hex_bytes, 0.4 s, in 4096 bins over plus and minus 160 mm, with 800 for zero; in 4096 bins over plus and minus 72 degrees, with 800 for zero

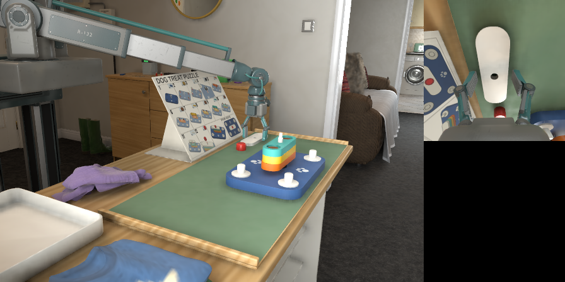R 171 365 1379, 0 100 0, 85 0 -52, 70. Camera 389, 0 27 96, 100 -1 0

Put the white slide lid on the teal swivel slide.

800800800800800800836
